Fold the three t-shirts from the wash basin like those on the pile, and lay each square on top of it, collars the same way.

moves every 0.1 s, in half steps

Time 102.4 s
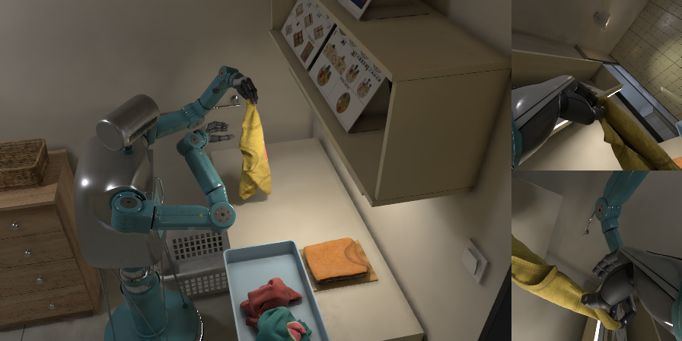C537 R466741633588524541458500591048t515516625i521579626m504579626e463767541 L492714644543555429472583548000t521451621i521441626m505454621e422762703

hold
hold
hold
hold
hold
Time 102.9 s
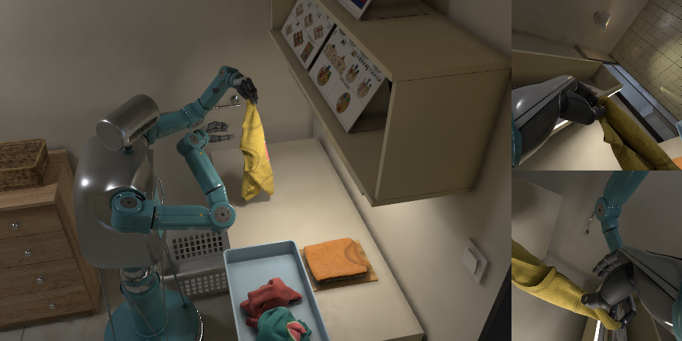C537 R466741633588524541458500591048t515516625i521579626m504579626e463767541 L492714644543555429472583548000t521451621i521441626m505454621e422762703

R516504508i500499500m500499500
R534510514t500501500
R542512518t500505499i500496499m500498499
R542510518t500501500i500499500m500499500
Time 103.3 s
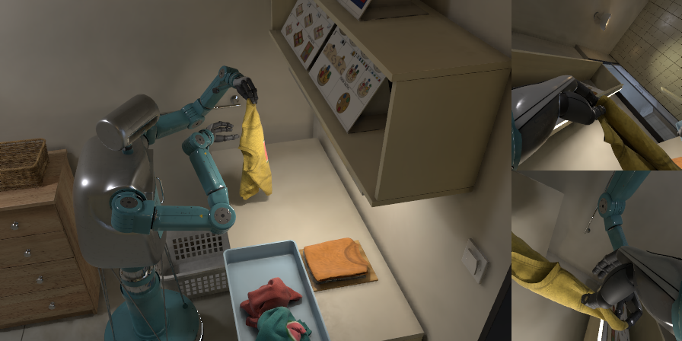C537 R472742635588524541458500591046t515517624i521577625m504578625e462768541 L492714644543555429472583548000t521451621i521441626m505454621e422762703

R540508518t500504500i500497500m500498500
R538510519t500499500i501500500m500501500
R532508515m500499500
R527506513t500499500m500499500
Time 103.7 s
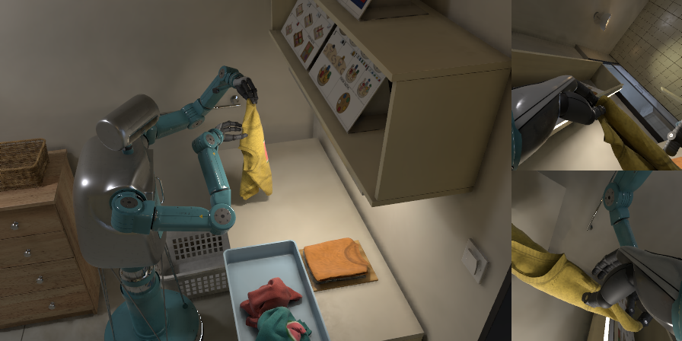C537 R480744639588524541458500591043t515518624i521575625m504577625e462769541 L492714644543555429472583548000t521451621i521441626m505454621e422762703

R522506511
R518506508
R510504504
Ri499499500
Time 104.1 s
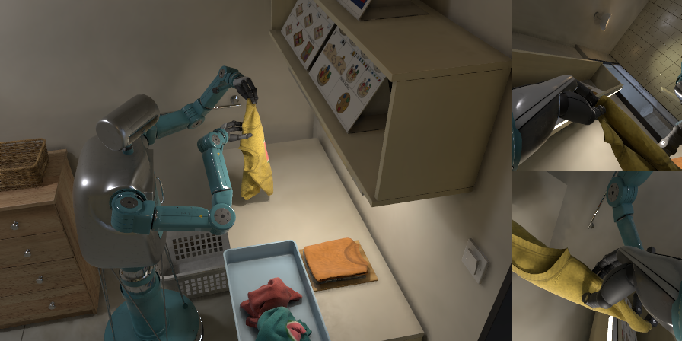C537 R483745641588524541458500591043t515518624i522576625m504576625e462769541 L492714644543555429472583548000t521451621i521441626m505454621e422762703

R500500500
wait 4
R498500501
hold
hold
hold
Rt500505500i500496500m500495500
hold
Rt500505500i500496500m500495500
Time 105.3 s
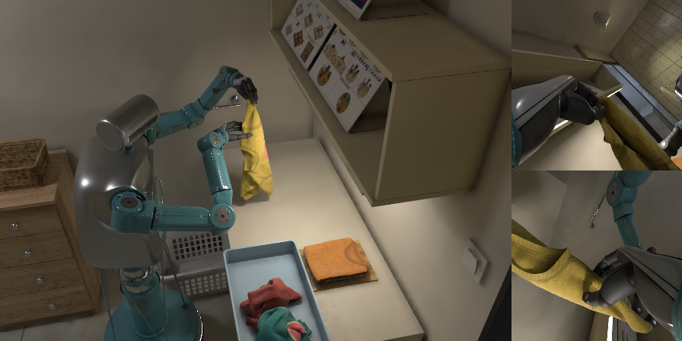C537 R483745641588524541458500591036t515521624i521572625m504572625e462769541 L492714644543555429472583548000t521451621i521441626m505454621e422762703

Rt500504500i500496500m500495500
Rt500504500i500496500m500495500
Rt500504500i500496500m500495500
Rt500504500i500496500m500495500
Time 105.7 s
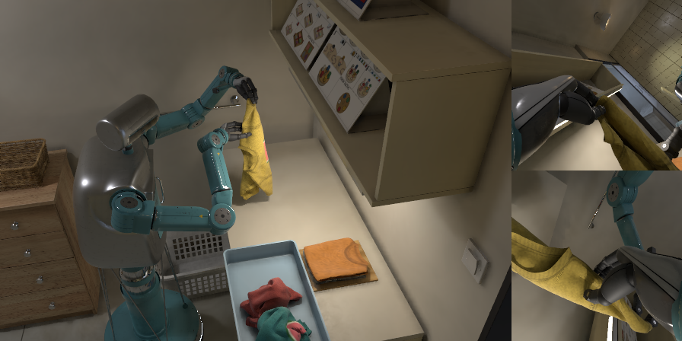C537 R483745641588524541458500591027t515525624i521568625m504566625e462769541 L492714644543555429472583548000t521451621i521441626m505454621e422762703

Rt500504500i500496500m500495500
Rt500504500i500496500m500495500
Rt500505500i500496500m500495500
Rt500505500i500496500m500495500
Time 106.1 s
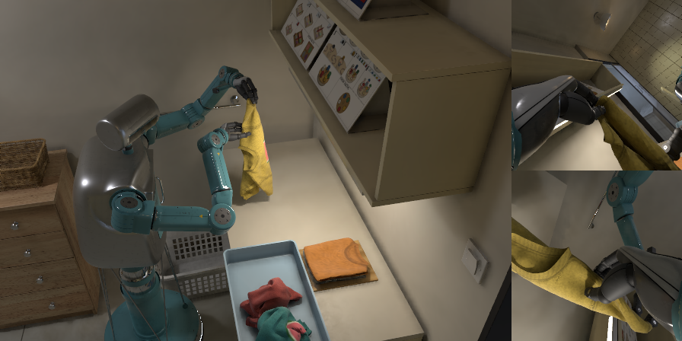C537 R483745641588524541458500591017t515530624i521563625m504560625e462769541 L492714644543555429472583548000t521451621i521441626m505454621e422762703

Rt500505500i500496500m500495500
Rt500505500i500495500m500495500
Rt500505500i500495500m500495500
Rt500505500i500495500m500494500
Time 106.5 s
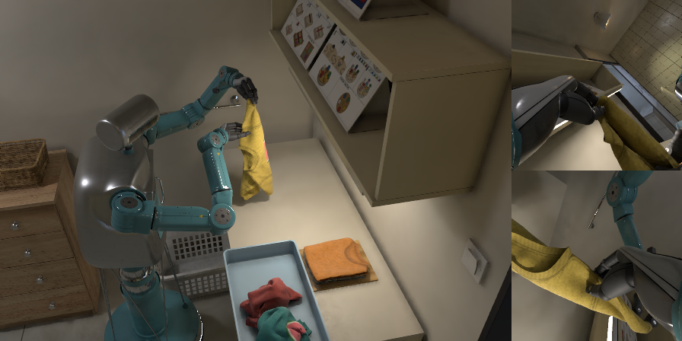C537 R483745641588524541458500591007t516535625i521558625m504555626e462769541 L492714644543555429472583548000t521451621i521441626m505454621e422762703

Rt499505500i500495500m500494500
Rt499505500i500495500m500494500
Rt500506500i500494500
Rt500508499i500494499
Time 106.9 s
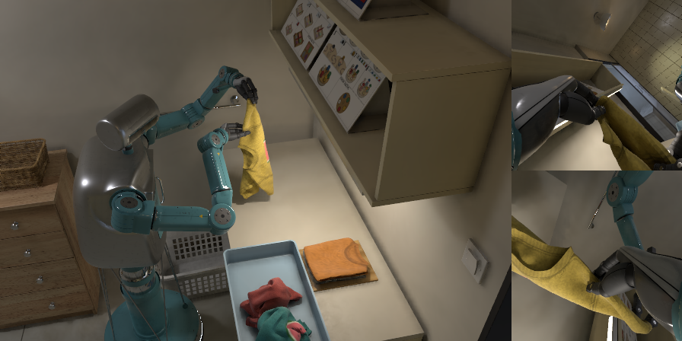C537 R483745641588524541458500591000t515538626i521553626m504550627e462769541 L492714644543555429472583548000t521451621i521441626m505454621e422762703

Rt500505499i500495499
Rt501512496i500492497m500494497
Rt501519493i499488495m501492496
Rt502524491i498485494m501491495
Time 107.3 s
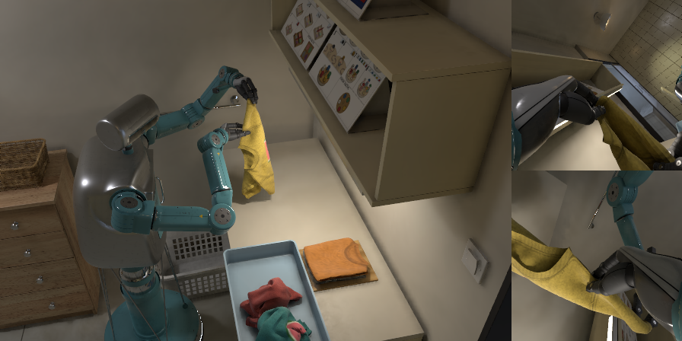C537 R483745641588524541458500591000t516538626i522552626m504549627e462769541 L492714644543555429472583548000t521451621i521441626m505454621e422762703

Rt501524491
hold
hold
hold
